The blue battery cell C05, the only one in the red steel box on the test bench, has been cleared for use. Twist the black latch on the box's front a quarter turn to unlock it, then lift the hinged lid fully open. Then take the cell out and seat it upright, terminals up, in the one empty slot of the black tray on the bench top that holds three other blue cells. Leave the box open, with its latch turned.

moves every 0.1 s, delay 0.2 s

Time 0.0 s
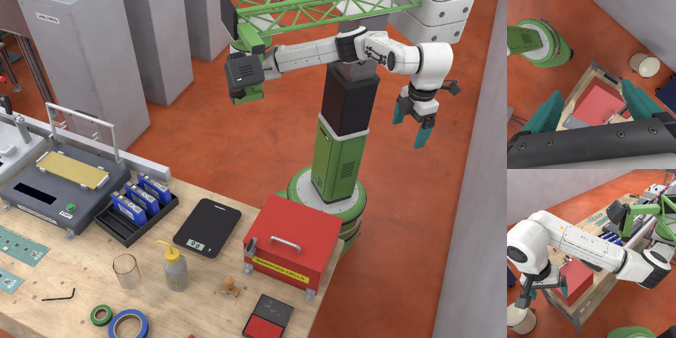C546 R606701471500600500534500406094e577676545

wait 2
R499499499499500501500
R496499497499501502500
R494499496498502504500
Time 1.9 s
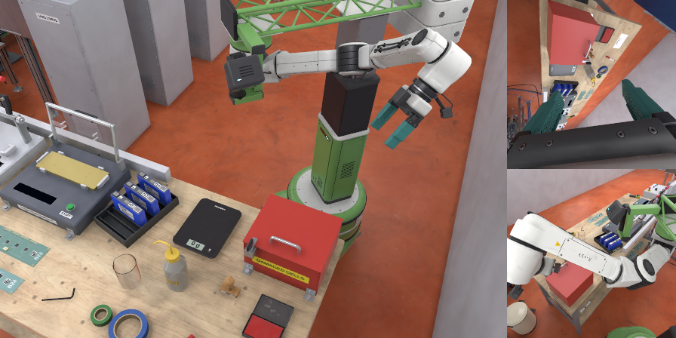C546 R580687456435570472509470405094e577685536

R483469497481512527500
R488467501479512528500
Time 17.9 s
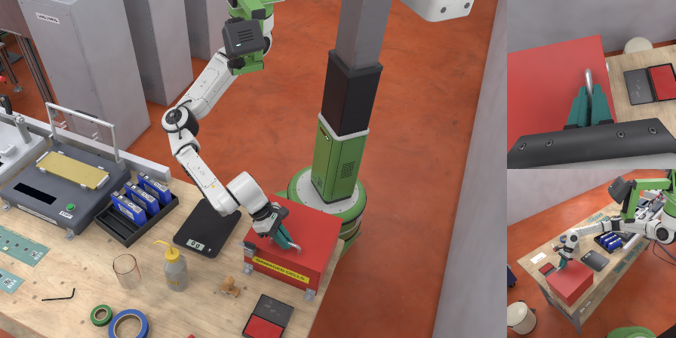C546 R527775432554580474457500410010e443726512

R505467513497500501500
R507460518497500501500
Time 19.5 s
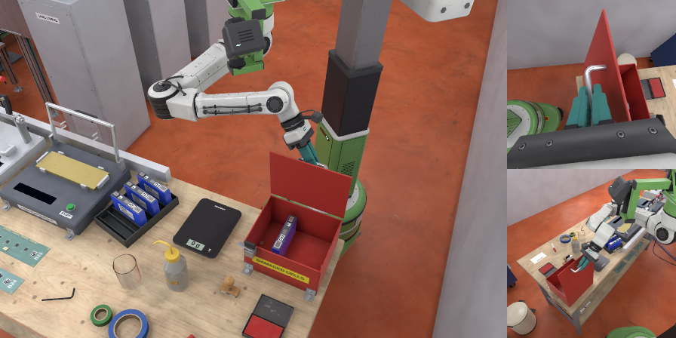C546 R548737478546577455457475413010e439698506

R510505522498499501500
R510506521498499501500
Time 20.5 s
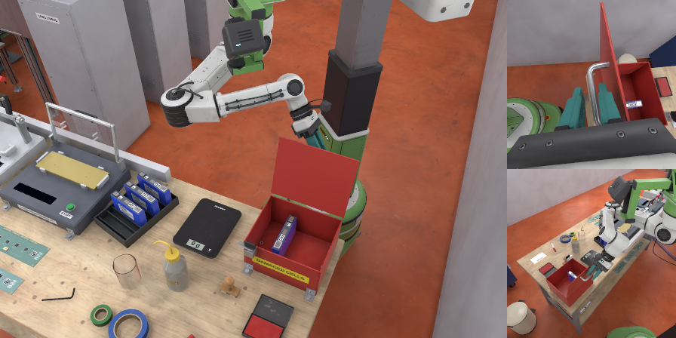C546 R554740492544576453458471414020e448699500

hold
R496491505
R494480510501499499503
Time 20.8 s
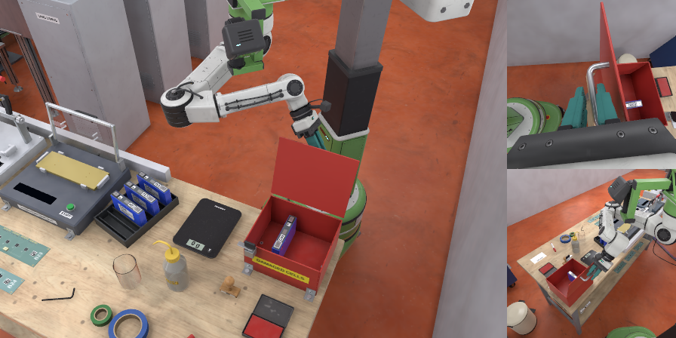C546 R554740492544576453459471414020e448699500

R503471510506498497500
R516466506511496495507
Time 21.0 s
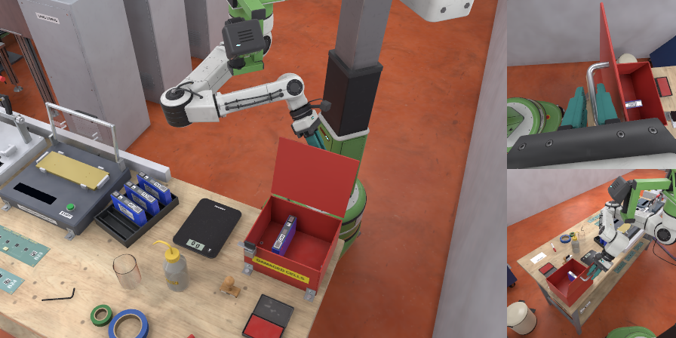C546 R553738493545576453459471414020e446696500

R522464500513495493500
R517464495514495492505
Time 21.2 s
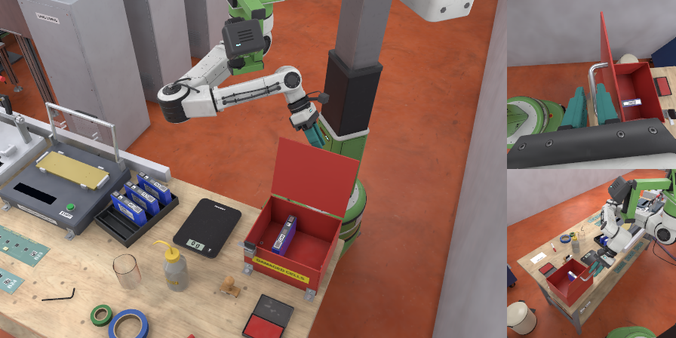C546 R554731495547578458459477411024e447694499

R497470484511498493500
R476478474507501496504
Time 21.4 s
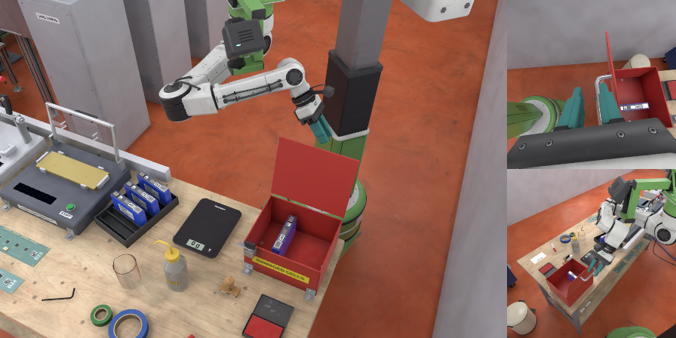C546 R559723495553579468462488408031e448693499

R463489469505507499500
R461500467505512502503
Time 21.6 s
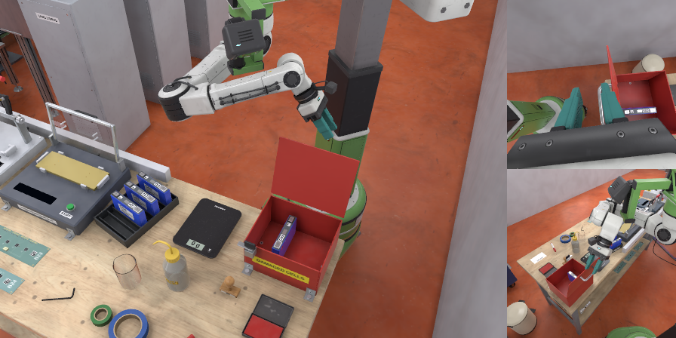C546 R557717490556579474462497407036e443694503

R464515467505519505500e486502513
R469528469505524507503e493501506
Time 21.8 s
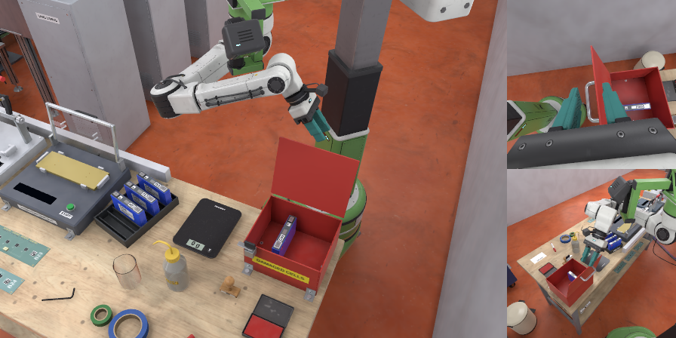C546 R549716484555580474457500410039e437695507

R475536472506527508500e500498499
R477538474506528508503
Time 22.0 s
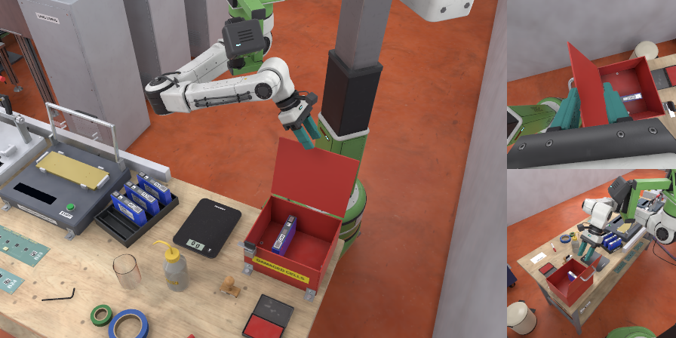C546 R541720477547583470444502417042e436695509

R479537475507528507500
R479537476508528507500
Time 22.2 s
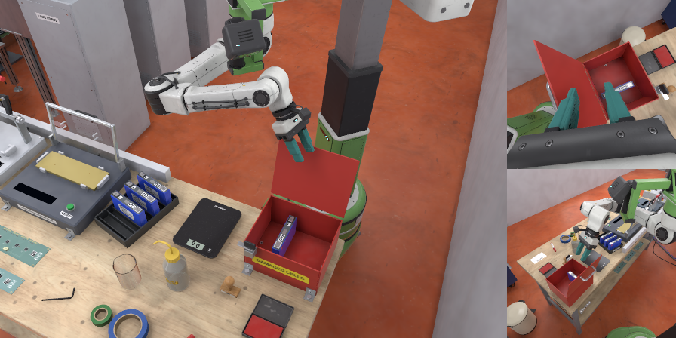C546 R536728471536587465428502430045e437695508

R482538479508528506500
R484538482509528505503
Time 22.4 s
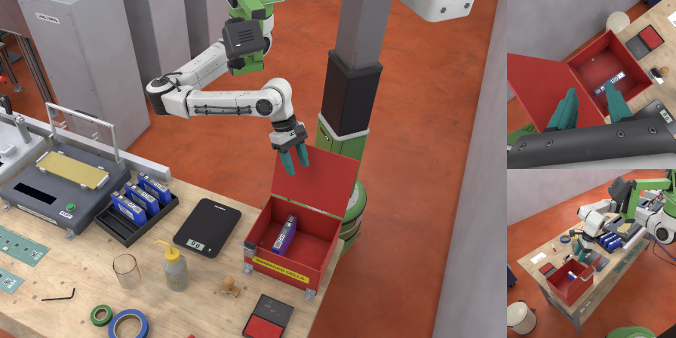C546 R532736465524590464415501447045e439695506

R488538487510528503500
R492538490510527502500
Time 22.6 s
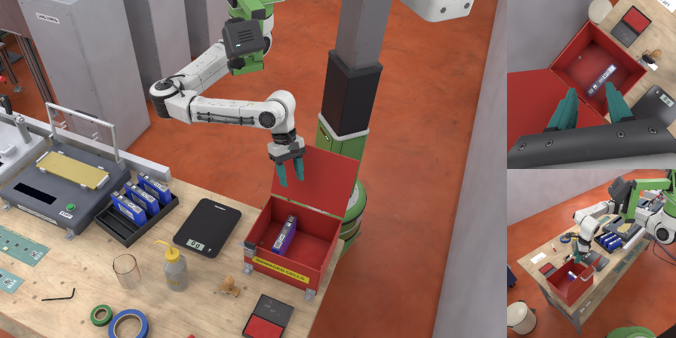C546 R528744461513593466406501465048e442697504

R497539494510527502500
R501539498511527501500
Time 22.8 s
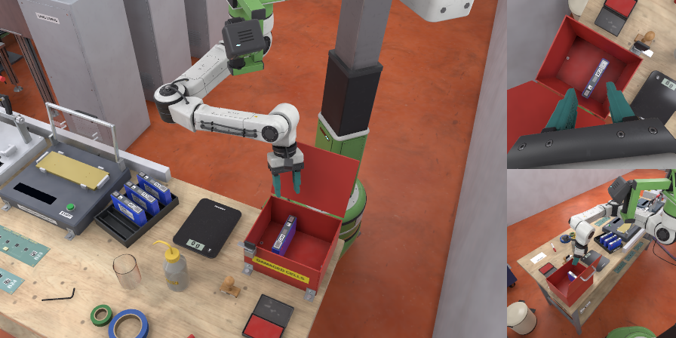C546 R525752458505596472401501486048e445701502

R503540500510527499500
R503542500509526498500
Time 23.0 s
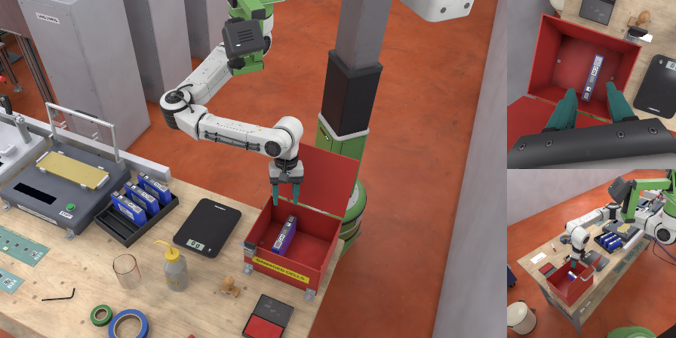C546 R525761457499598479400500506048e450706499

R503543500507521498500
R502541500505516498500
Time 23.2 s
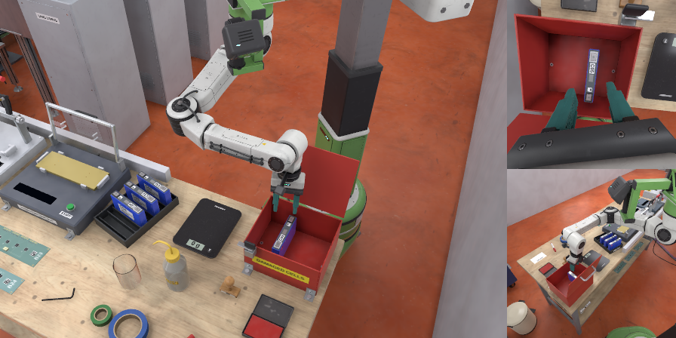C546 R526770457496599487403500525048e453712499

R501532501502510499500
R501522500500505500500
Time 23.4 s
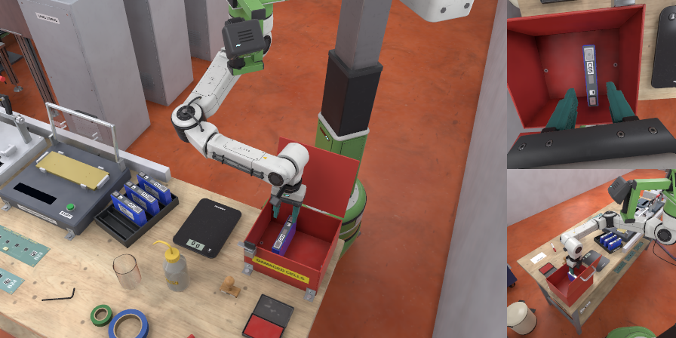C546 R526779457496600492408499539048e455717499

R500511500500502500500
R500503500
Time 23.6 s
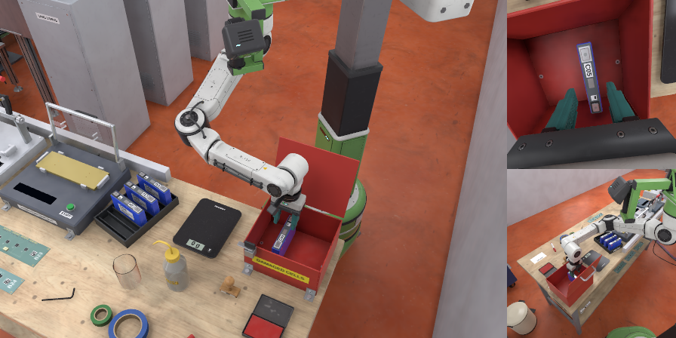C546 R526785457496600494411500545048e456720500

hold
hold
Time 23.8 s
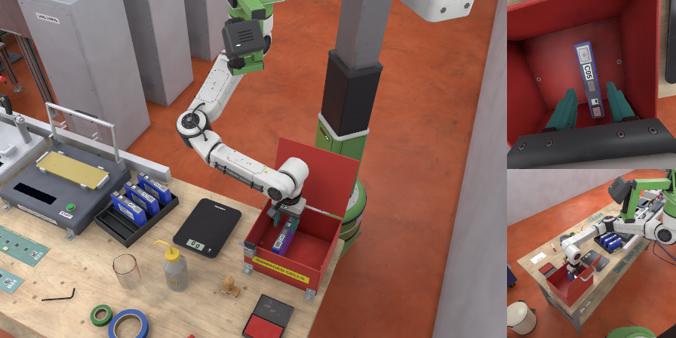C546 R526787457496600494411499546048e456721500

hold
R499510499499499500496
R499522498499498500500
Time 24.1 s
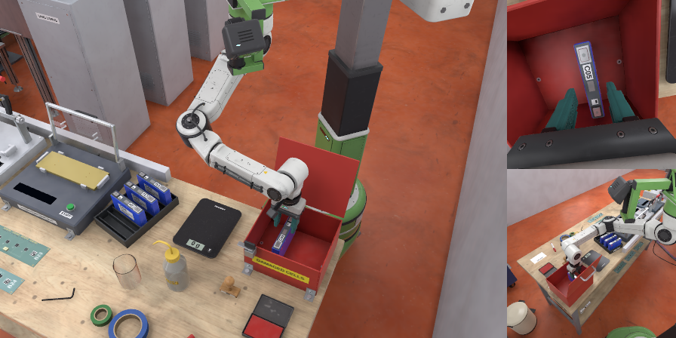C546 R526787457496600494411500546048e456721500

R499528498500498500500
R500527499e504516506
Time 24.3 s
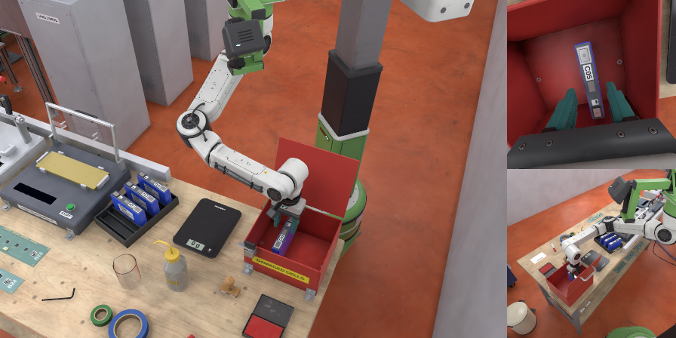C546 R526790457497600493411500545048e457723501

R500523500
R500518500
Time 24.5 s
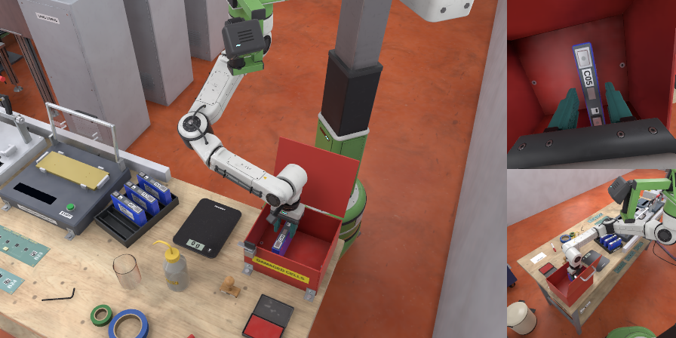C546 R526796456497600494410500544044e458726502

R500510500
hold
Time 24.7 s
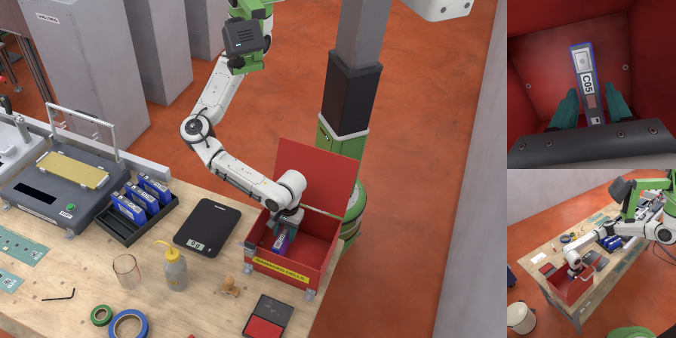C546 R526801456497600494410500544044e459728503

hold
R500499500500500499471
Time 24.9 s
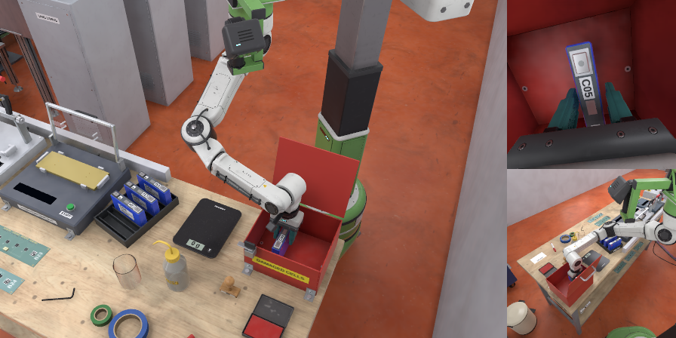C546 R526803456497600494410500544044e459729503

hold
hold
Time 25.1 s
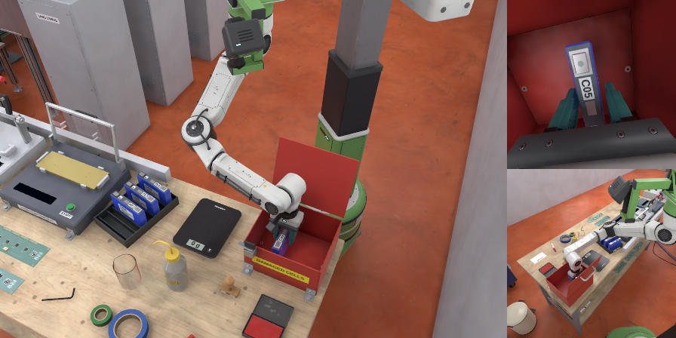C546 R526803456497600494410500544044e459729503

hold
hold
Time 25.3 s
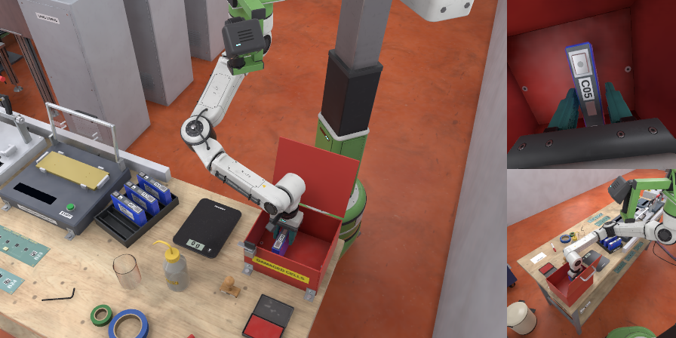C546 R526803456497600494410501544044e458729503

hold
hold
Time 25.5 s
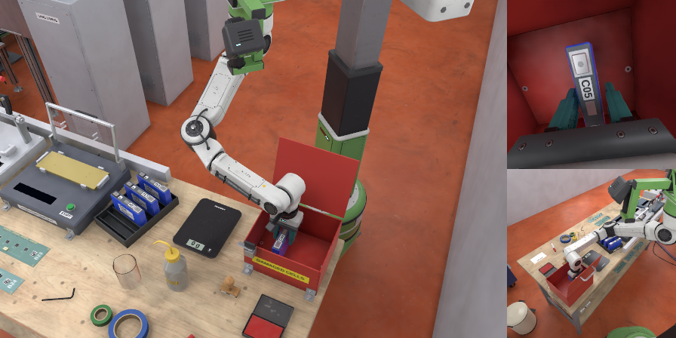C546 R526803456497600494410501544036e458729503

hold
hold
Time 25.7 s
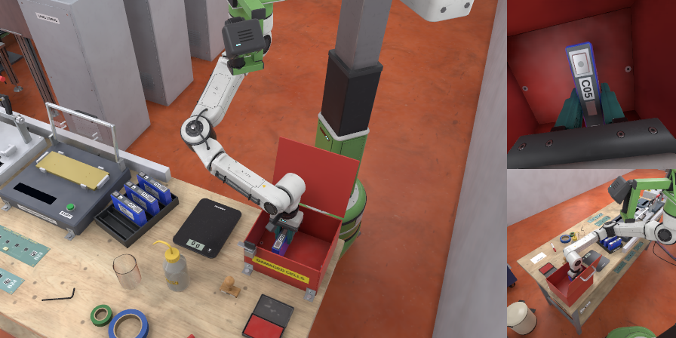C546 R526803456497600494410500544032e458729503

hold
R500491500
R500480501
R501467500
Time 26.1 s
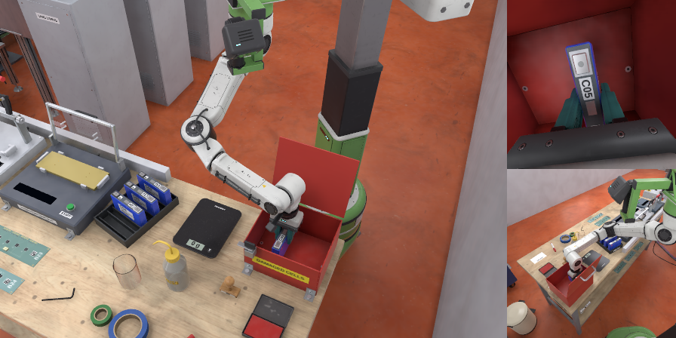C546 R526802456497600494410500544032e458728503

R501457500
R501453500500499501500
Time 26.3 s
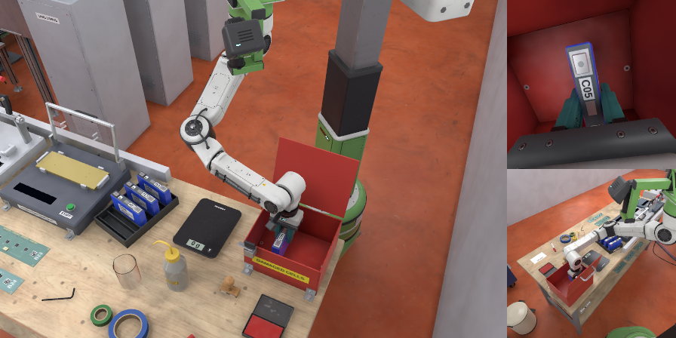C546 R526798456497600494410500544031e457725502

R500453500
R501453500
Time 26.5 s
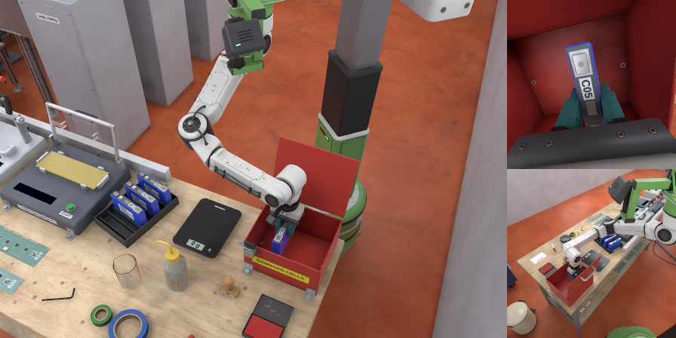C546 R526789456497600494410500544031e456721500

R500454500
R501458500
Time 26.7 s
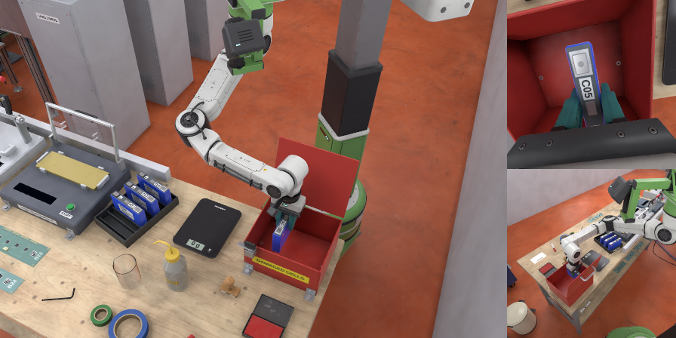C546 R526779456496600494410500543031e455716499

R501463500
R501471501
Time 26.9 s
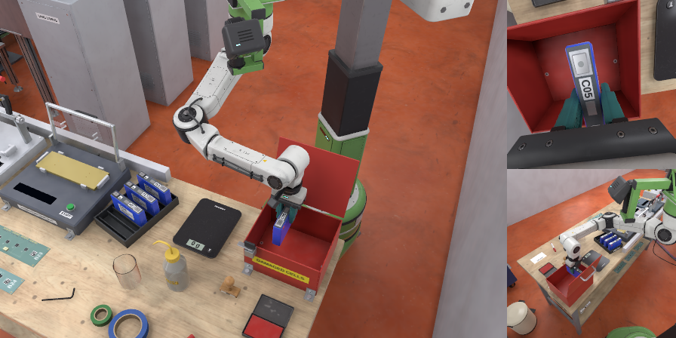C546 R526770456496600494410500543031e455711498

R500480500
R500489500
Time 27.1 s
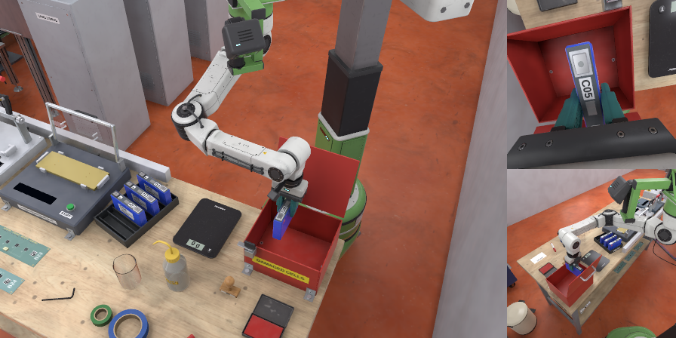C546 R526763456496600494410500543031e454708497

hold
hold
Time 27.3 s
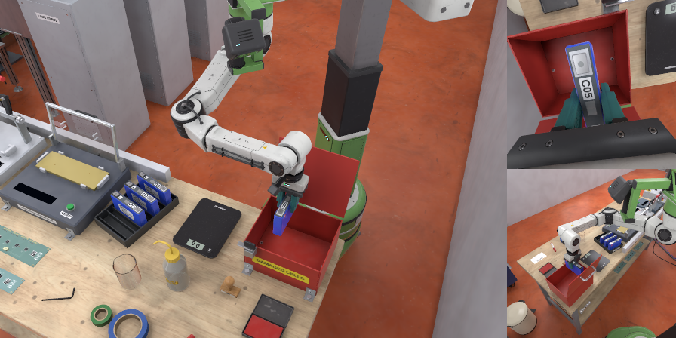C546 R526760456497600494410500543031e454706497

hold
R490497502500504500500
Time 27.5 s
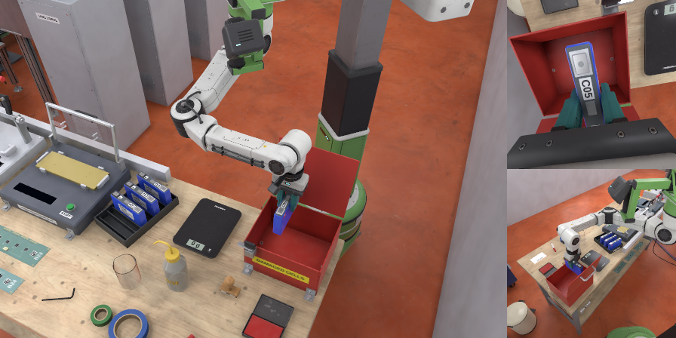C546 R526760456497600494410500543031e454706497

R478497504500508500500
R464497506500512500500
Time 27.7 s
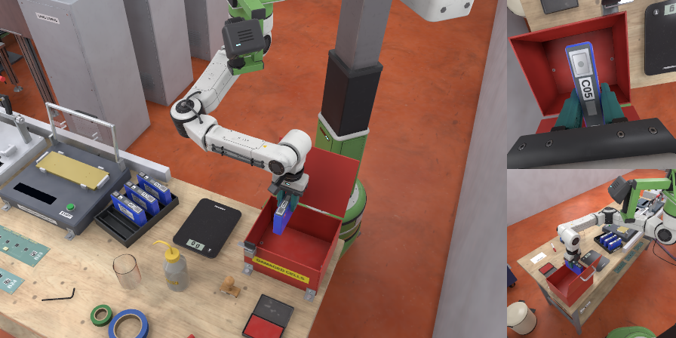C546 R525760457496600494411500545031e453707498

R455497507500516500500e468507524
R448496508500518500500e464505529
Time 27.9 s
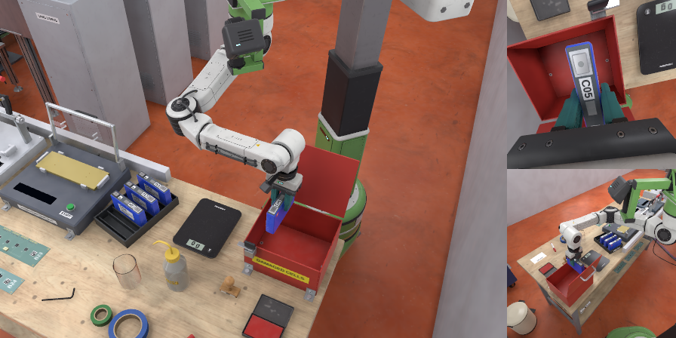C546 R518760458496600494415500553031e448707501

R445496508500519500500
R444496509500520500500
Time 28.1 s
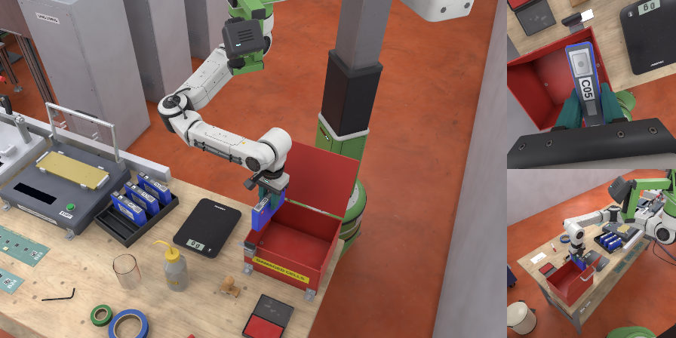C546 R506760459495600494423500564031e440709507

R444497509500520500500
R444498509500520500500
